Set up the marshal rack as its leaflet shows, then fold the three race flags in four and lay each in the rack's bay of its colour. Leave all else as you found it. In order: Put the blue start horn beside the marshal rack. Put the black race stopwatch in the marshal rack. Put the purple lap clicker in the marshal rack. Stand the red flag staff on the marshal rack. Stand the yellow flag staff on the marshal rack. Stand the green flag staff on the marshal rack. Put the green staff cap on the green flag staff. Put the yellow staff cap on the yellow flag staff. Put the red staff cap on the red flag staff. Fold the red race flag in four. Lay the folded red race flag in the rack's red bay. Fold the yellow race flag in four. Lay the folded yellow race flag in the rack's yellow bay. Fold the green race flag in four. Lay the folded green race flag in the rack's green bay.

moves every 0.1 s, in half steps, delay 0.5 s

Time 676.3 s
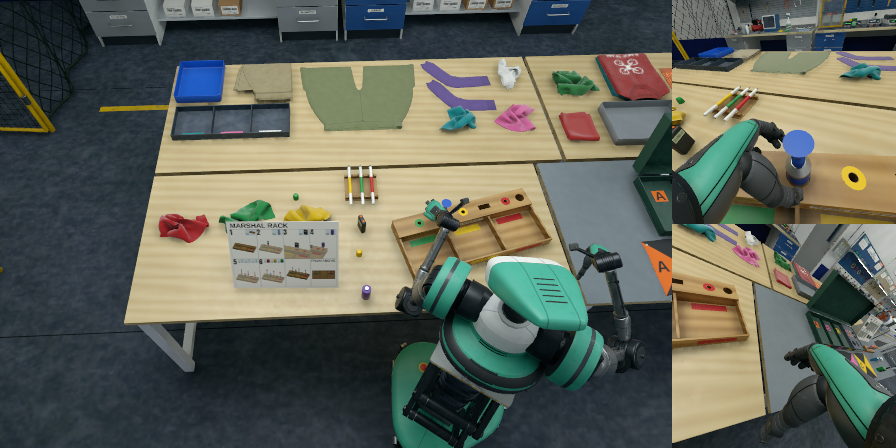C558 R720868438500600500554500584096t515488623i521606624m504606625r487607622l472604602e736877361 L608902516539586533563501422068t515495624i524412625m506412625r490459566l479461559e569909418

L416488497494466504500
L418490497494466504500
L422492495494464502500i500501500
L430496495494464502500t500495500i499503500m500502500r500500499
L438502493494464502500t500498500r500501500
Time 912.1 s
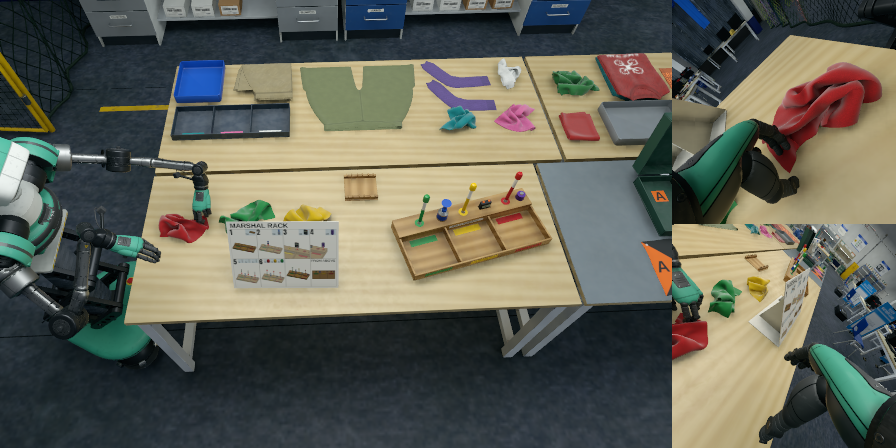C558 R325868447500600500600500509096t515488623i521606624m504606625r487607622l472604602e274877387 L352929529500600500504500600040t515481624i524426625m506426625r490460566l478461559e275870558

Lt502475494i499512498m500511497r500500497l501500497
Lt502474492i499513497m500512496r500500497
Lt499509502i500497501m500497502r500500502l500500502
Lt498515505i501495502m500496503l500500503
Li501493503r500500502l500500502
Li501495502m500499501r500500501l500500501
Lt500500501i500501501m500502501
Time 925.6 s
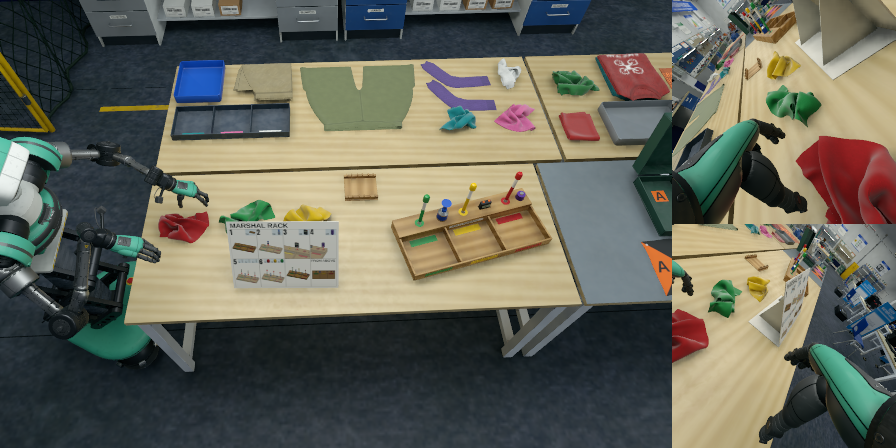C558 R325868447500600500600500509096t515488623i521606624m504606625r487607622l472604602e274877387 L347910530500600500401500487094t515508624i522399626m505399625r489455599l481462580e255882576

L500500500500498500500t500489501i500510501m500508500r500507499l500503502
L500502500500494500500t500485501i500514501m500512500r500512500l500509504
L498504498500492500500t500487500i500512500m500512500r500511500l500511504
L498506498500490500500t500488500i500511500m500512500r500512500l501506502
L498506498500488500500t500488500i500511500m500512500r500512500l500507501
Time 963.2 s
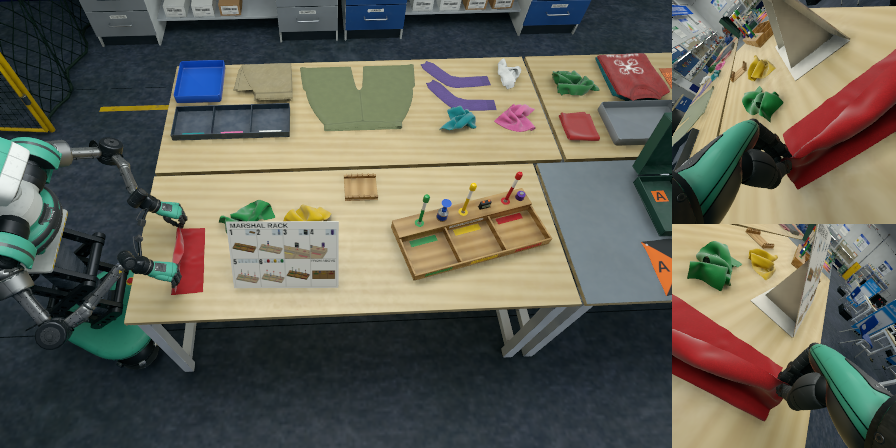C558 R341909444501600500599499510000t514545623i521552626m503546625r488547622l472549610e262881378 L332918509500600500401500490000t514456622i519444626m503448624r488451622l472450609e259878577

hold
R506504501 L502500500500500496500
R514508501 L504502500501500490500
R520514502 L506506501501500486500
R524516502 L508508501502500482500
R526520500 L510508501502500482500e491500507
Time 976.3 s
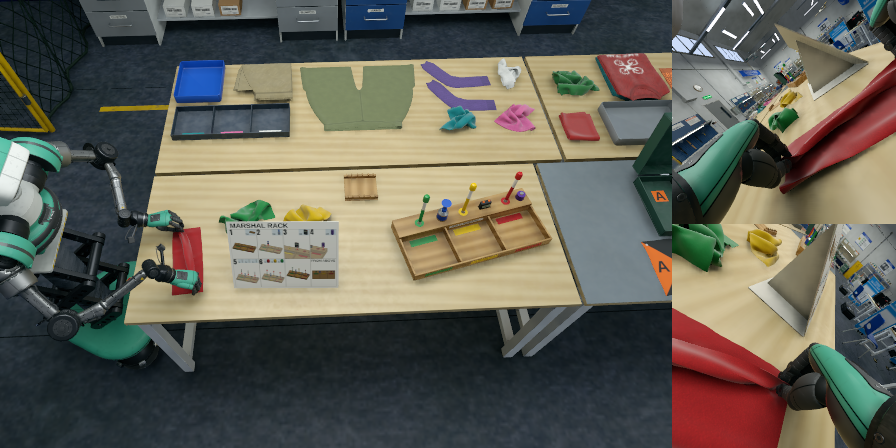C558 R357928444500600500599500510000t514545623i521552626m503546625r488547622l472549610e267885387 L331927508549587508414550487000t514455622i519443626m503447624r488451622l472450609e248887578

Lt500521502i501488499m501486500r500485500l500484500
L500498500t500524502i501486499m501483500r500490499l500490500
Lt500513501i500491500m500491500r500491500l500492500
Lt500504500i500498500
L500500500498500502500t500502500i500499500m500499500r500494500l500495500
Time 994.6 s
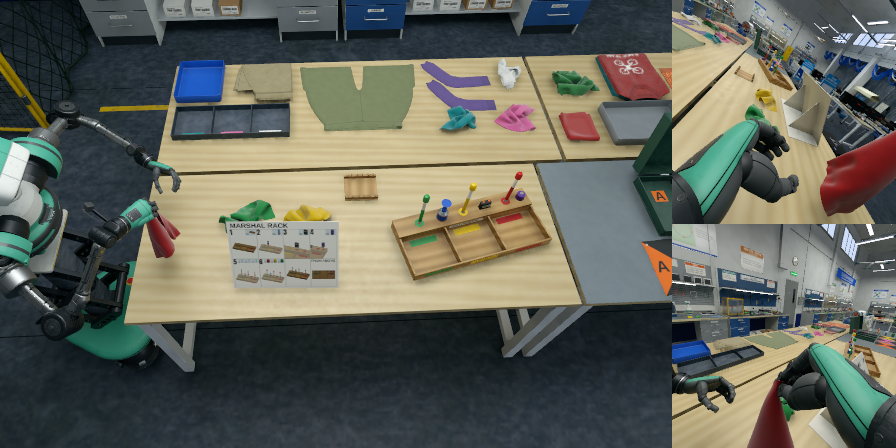C558 R334835478493574567579463548000t514546623i521551626m503546625r488547622l472549610e278863381 L325886533520538410402500478036t515479624i521428625m504427625r488427622l472425609e217854606

R497500490500482522500
R499500490500482522500
R499500494500486518500
R498498496501488514500
R496500496499490510500
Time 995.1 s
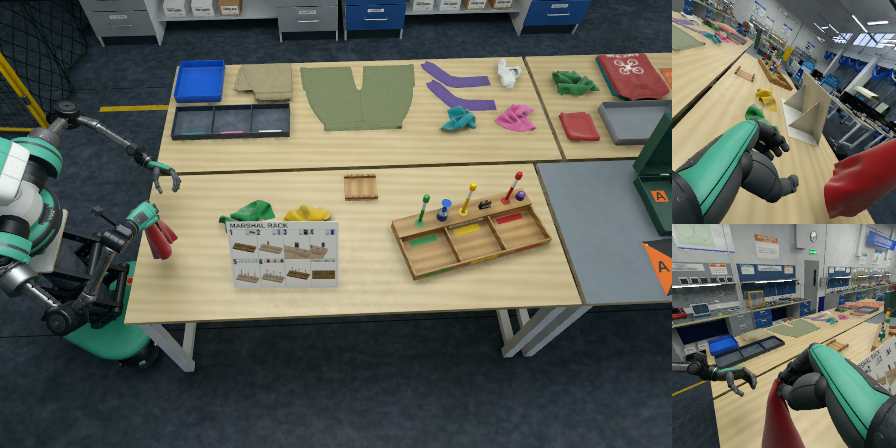C558 R333835475468569565576478561000t514546623i521551626m503546625r488547622l472549610e281862385 L325886533520538410402500478036t515479624i521428625m504427625r488427622l472425609e217854606

R499500494499494508500
hold
hold
hold
hold
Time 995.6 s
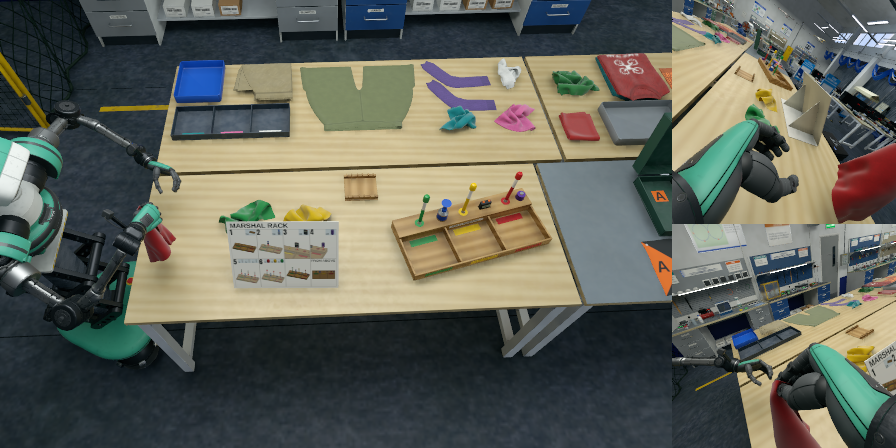C558 R332834473449562560570489571000t514546623i521551626m503546625r488547622l472549610e284860389 L325886533520538410402500478036t515479624i521428625m504427625r488427622l472425609e217854606

hold
hold
hold
hold
hold
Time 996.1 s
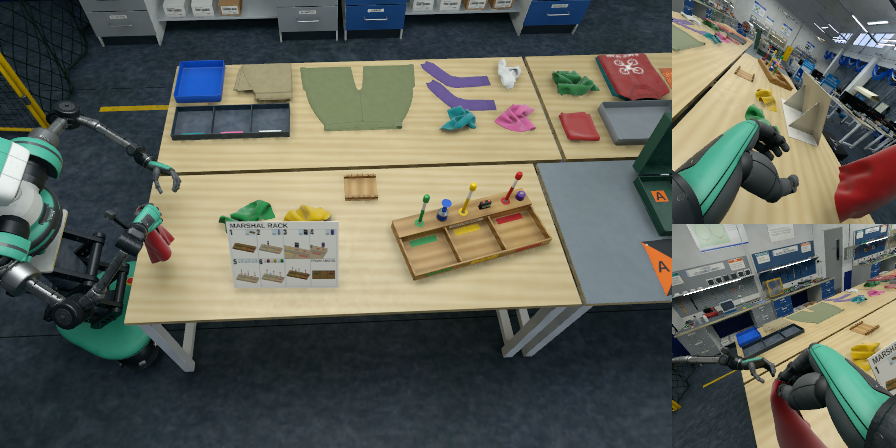C558 R331834472447561558569491572000t514546623i521551626m503546625r488547622l472549610e285860390 L325886533520538410402500478036t515479624i521428625m504427625r488427622l472425609e217854606

hold
hold
hold
hold
hold
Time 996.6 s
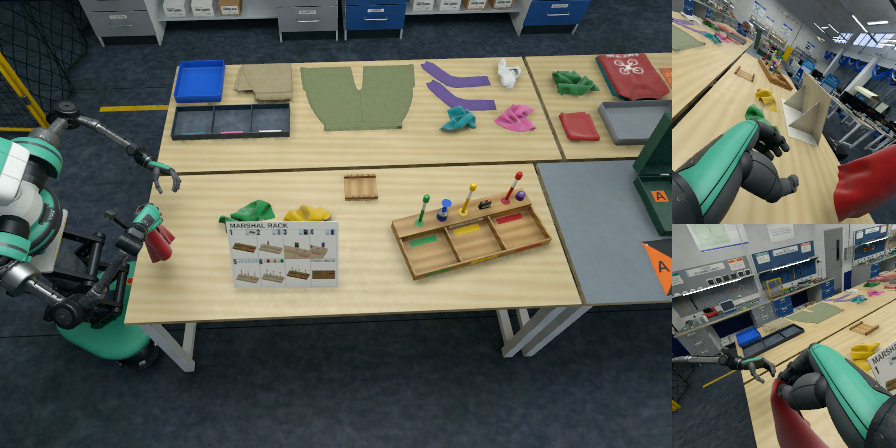C558 R331834472447561559569491572000t514546623i521551626m503546625r488547622l472549610e285860390 L325886533520538410402500478036t515479624i521428625m504427625r488427622l472425609e217854606

hold
hold
hold
R502500498506506503500
R504500496511512507500
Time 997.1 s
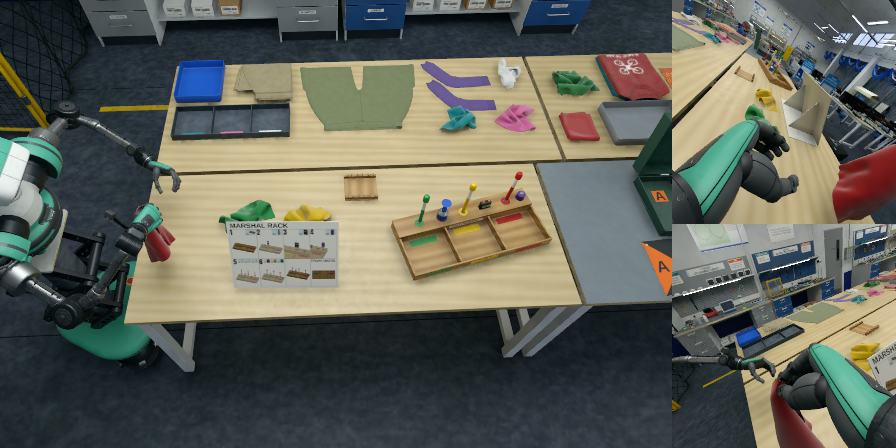C558 R331834472447561559569491572000t514546623i521551626m503546625r488547622l472549610e285860390 L325886533520538410402500478036t515479624i521428625m504427625r488427622l472425609e217854606

R507500493515518509500
R509502493519524510500
R511502493521526510500
R511502495521526510500e466526473
R510500497521526510500e466522473
R510502497521526510500
R511502495523526510500
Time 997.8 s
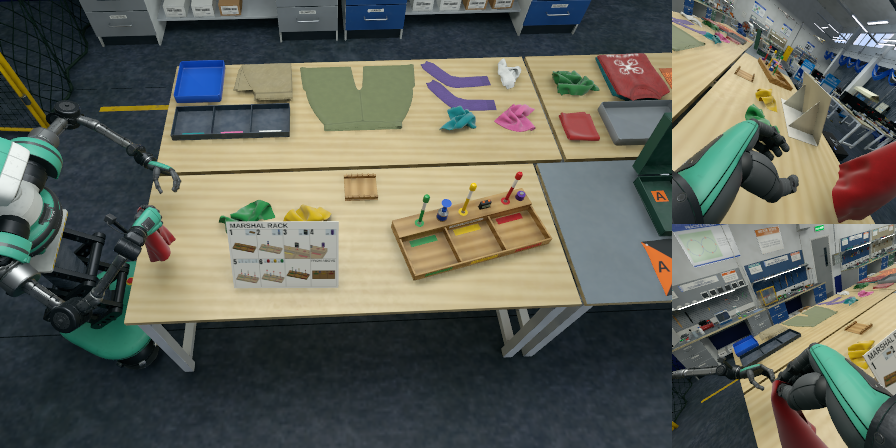C558 R333834472450554568576489564000t514545623i521551626m503546625r488547622l472549610e283863388 L325886533520538410402500478036t515479624i521428625m504427625r488427622l472425609e217854606

R511502495523526510500
R511504495521526512500
R510504497521526512500
R508502497521526510500
R508502497521526510500
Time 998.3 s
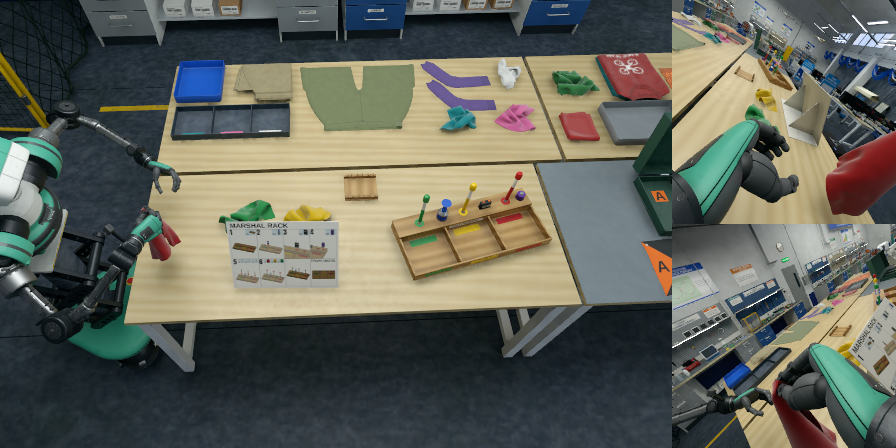C558 R336834471464536586589486543000t514545623i521551626m503546625r488547622l472549610e274869381 L325886533520538410402500478036t515479624i521428625m504427625r488427622l472425609e217854606

R508502497521526510500
R508502499521526512500
R508500499521526510500
R508500501521526510500
R506502503519528510500
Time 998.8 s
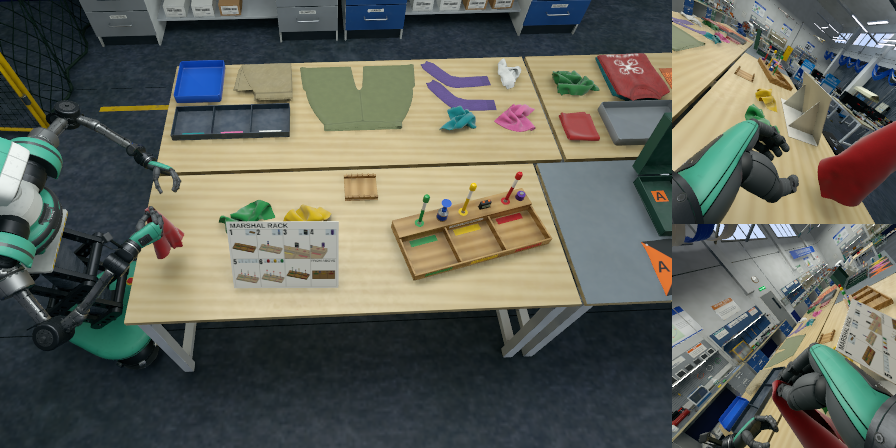C558 R339834470483516597598489519000t514545623i521551626m503546625r488547622l472549610e266874376 L325886533520538410402500478036t515479624i521428625m504427625r488427622l472425609e217854606

R506500505517528510500
R505500507509532507500
R505500511502534504500
R507498513498536504500
R507498513498536504500
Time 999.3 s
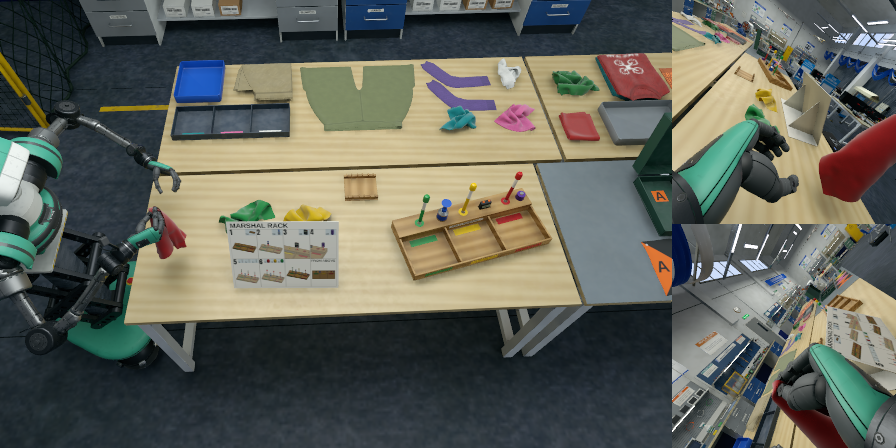C558 R342834470505498600600496495000t514545623i521551626m503546625r488547622l472549610e260876373 L325886533520538410402500478036t515479624i521428625m504427625r488427622l472425609e217854606

R507500515498536504500
R505500514498536504500
R505498514496536504500
R507498515496536504500
R506498517496536504500e516508570
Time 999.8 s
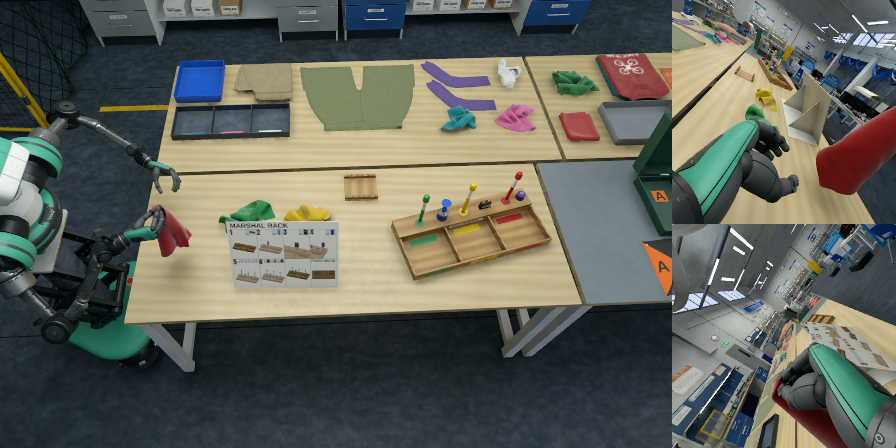C558 R345834472533494594594501467000t514545623i521551626m503546625r488547622l472549610e259891388 L325886533520538410402500478036t515479624i521428625m504427625r488427622l472425609e217854606

R506500517498536504500e518502564
R506500517498536504500e525492551
R506500517496536504500e535482539
R506496517496536504500e541472530
R507498515496534504500e544466528
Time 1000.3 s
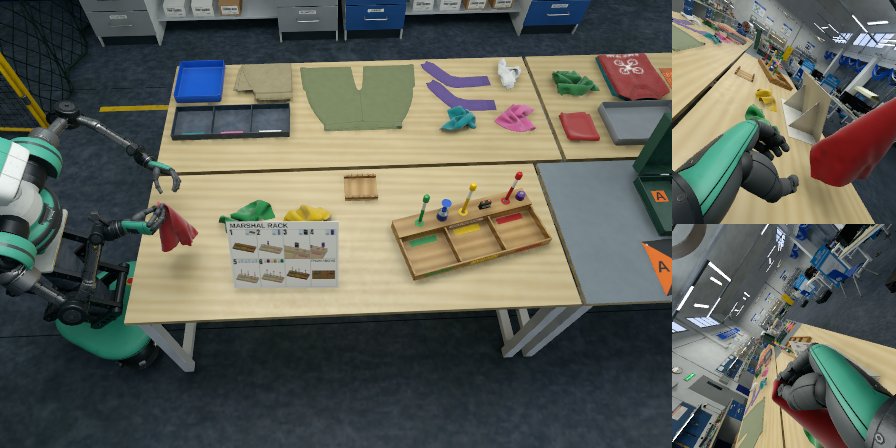C558 R347834475560498580580503440000t514545623i521551626m503545625r488547622l472549610e262899408 L325886533520538410402500478036t515479624i521428625m504427625r488427622l472425609e217854606

R507498515498534504500e544464528
R506500517498534504500e543462532
R508498517498536504500e536464544
R509500515496536504500
R508498517496534504500
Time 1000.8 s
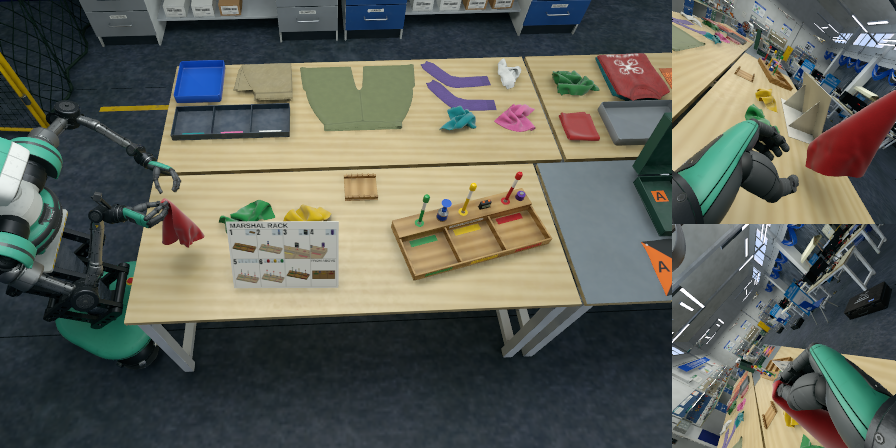C558 R349834478582502558557503418000t514545623i521551626m503546625r488547622l472549610e269896420 L325886533520538410402500478036t515479624i521428625m504427625r488427622l472425609e217854606

R508498517496534504500
R508498517498530504500e522462542
R507500515498526504500e528456527
R507498509498520502500e525462516
R506500505500516502500e515472513
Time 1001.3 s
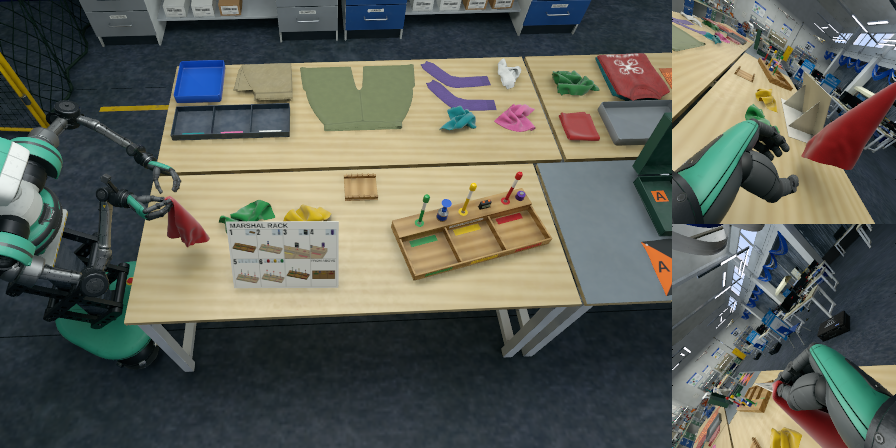C558 R352834481595506530530502405000t514545623i521551626m503546625r488547622l472549610e278887429 L325886533520538410402500478036t515479624i521428625m504427625r488427622l472425609e217854606

R504500502500508502500
hold
hold
hold
hold
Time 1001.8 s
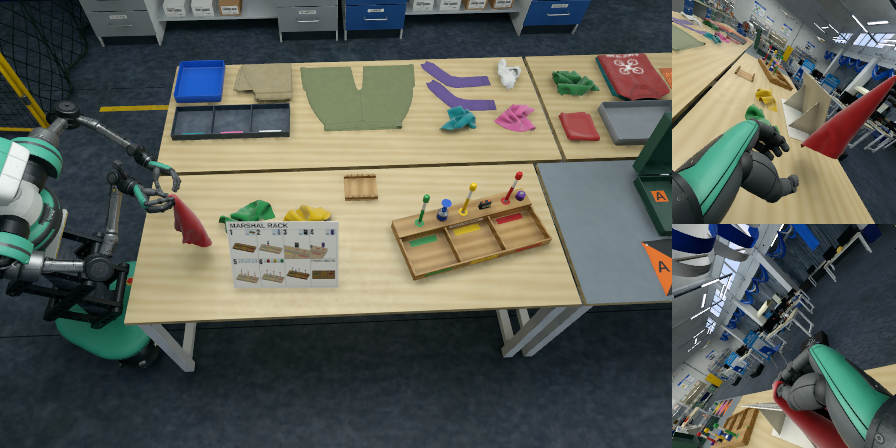C558 R354834484599508507507500400000t514545623i521551626m503546625r488547622l472549610e283878439 L325886533520538410402500478036t515479624i521428625m504427625r488427622l472425609e217854606

hold
hold
hold
hold
hold
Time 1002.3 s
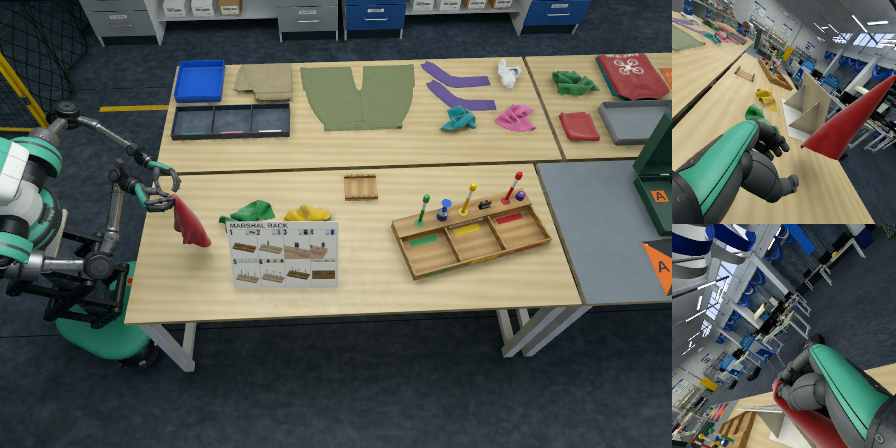C558 R354834484599509505505500400000t514545623i521551626m503546625r488547622l472549610e284876440 L325886533520538410402500478036t515479624i521428625m504427625r488427622l472425609e217854606

hold
hold
hold
hold
hold
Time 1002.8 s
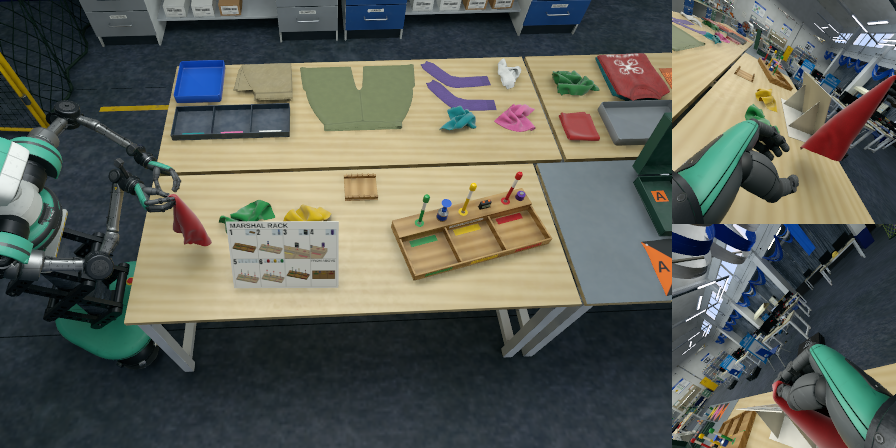C558 R354834484599509505505500400000t514545623i521551626m503546625r488547622l472549610e284876440 L325886533520538410402500478036t515479624i521428625m504427625r488427622l472425609e217854606

hold
hold
hold
hold
hold
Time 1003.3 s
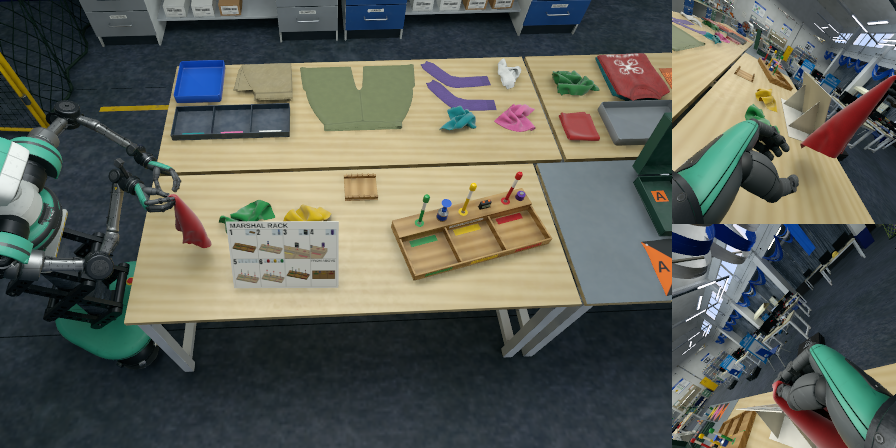C558 R354834484599509505505500400000t514545623i521551626m503546625r488547622l472549610e284876440 L325886533520538410402500478036t515479624i521428625m504427625r488427622l472425609e217854606

hold
hold
hold
hold
hold
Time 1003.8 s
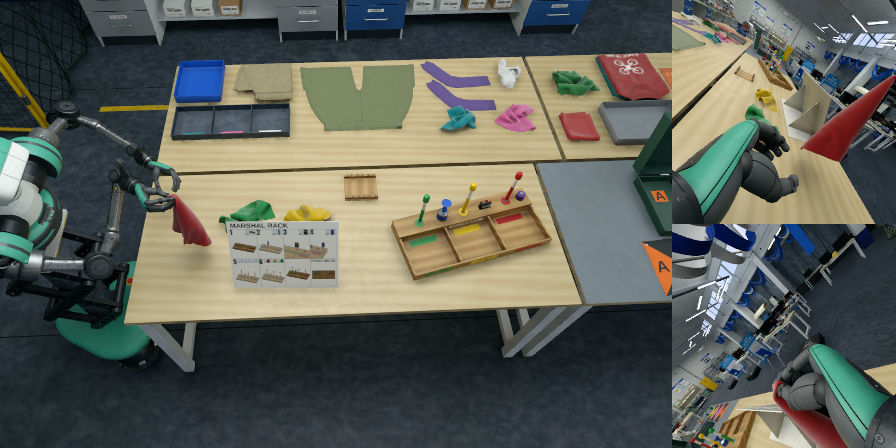C558 R354834484599509505505500400000t514545623i521551626m503546625r488547622l472549610e284876440 L325886533520538410402500478036t515479624i521428625m504427625r488427622l472425609e217854606

hold
hold
hold
hold
hold
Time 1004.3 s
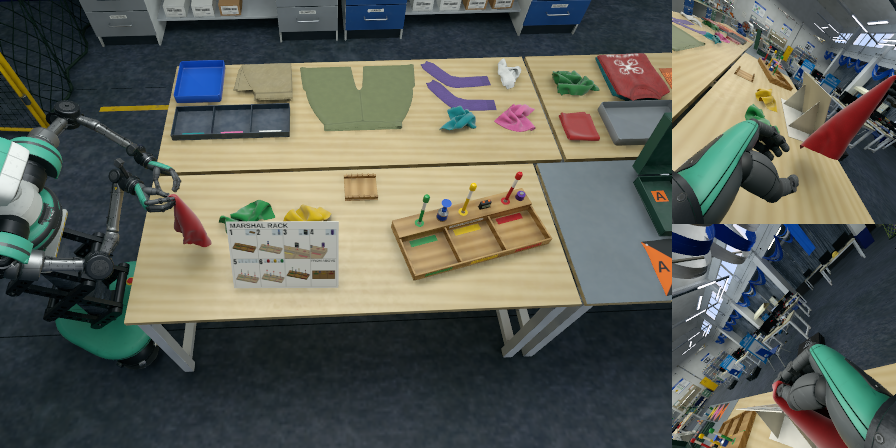C558 R354834484599509505505500400000t514545623i521551626m503546625r488547622l472549610e284876440 L325886533520538410402500478036t515479624i521428625m504427625r488427622l472425609e217854606

hold
hold
hold
hold
hold
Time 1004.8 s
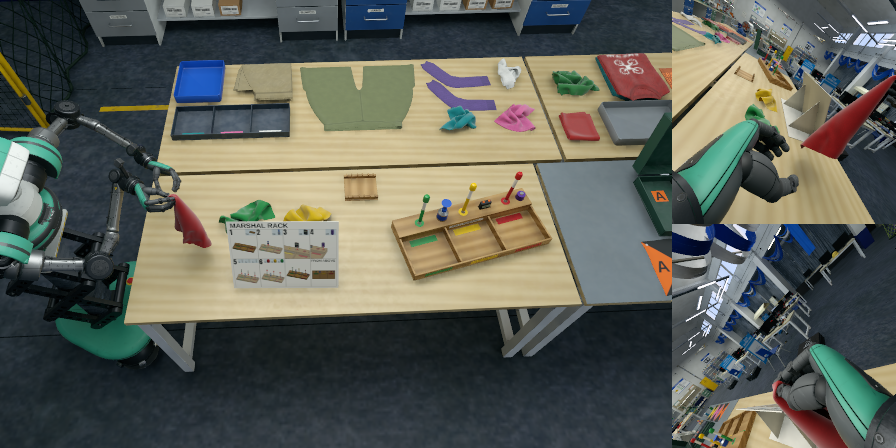C558 R354834484599509505505500400000t514545623i521551626m503546625r488547622l472549610e284876440 L325886533520538410402500478036t515479624i521428625m504427625r488427622l472425609e217854606

hold
hold
hold
hold
hold
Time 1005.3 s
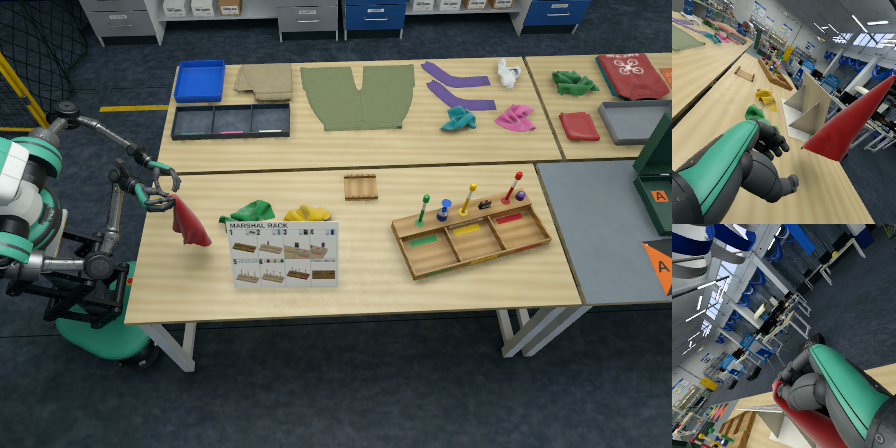C558 R354834484599509505505500400000t514545623i521551626m503546625r488547622l472549610e284876440 L325886533520538410402500478036t515479624i521428625m504427625r488427622l472425609e217854606

hold
hold
hold
hold
hold
